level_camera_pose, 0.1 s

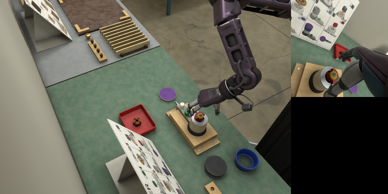R 204 709 500, -3 100 5, -100 -3 -3, 81, tips 12 -9 104, 20 86 105, 5 88 106, -8 34 55, -18 33 48. Base. Camera 861, 0 78 63, 100 0 0
R551677375497600505400497497081t500500500i500500500m500500500r500500500l500500500 B500500500

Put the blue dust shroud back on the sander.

R562675367497600504400498492081t500498500i500503499m500502500l501500500
